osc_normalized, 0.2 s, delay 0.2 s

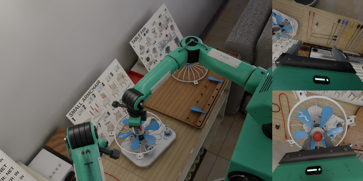R 571 22 211, 0 0 -100, 32 -95 0, 44. L 537 335 428, 0 0 -100, 0 100 0, 110. Base. Camera 140 598 1322, 37 -53 -76, -87 -47 -10

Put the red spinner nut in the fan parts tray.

[0.001, 0.000, 0.003, -0.001, 0.001, -0.607, 0.20, 0.000, 0.000, 0.000, 0.000, 0.000, 0.000, -1.00, 0.000, 0.000, 0.000]
